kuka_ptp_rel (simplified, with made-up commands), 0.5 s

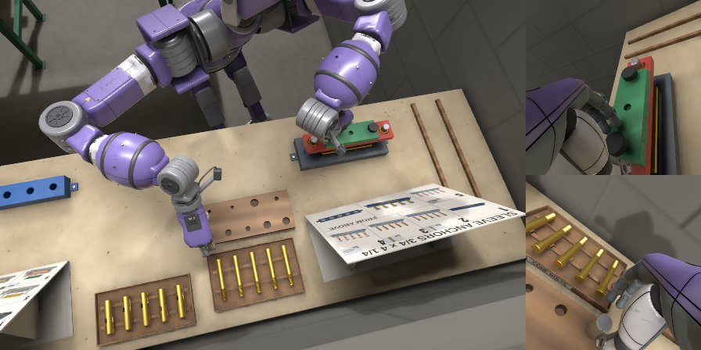R joints 145 82 -104 119 -116 75 -120, 504 -372 81, 0 0 -100, 94 -35 0, 41, tips 15 19 124, 24 75 125, 6 75 125, -10 40 66. L joints 157 8 -114 89 117 -112 168, 472 58 139, 0 0 -100, 16 -99 0, 42, tips 15 -18 124, 24 -75 125, 6 -75 125, -10 -40 66. Torso joints 324. Base. Camera 657 -340 920, -23 21 -95, 56 82 4

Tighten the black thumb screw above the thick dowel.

R: PTP_REL {A1 -0.03, A2 -0.05, A3 -0.02, A4 -0.04, A5 -0.02, A6 -0.03, A7 0.02}
R: GRIP(41.7)
L: PTP_REL {A1 0.01, A2 -0.37, A3 -0.53, A4 -0.96, A5 1.15, A6 -0.21, A7 1.26}
L: GRIP(30.2)
L: SET_thumb({thumb_x 0.0, thumb_y -8.0, thumb_z 0.0})
L: SET_index({index_x 0.0, index_y 7.6, index_z 0.0})
L: SET_middle({middle_x 0.0, middle_y 7.9, middle_z 0.0})
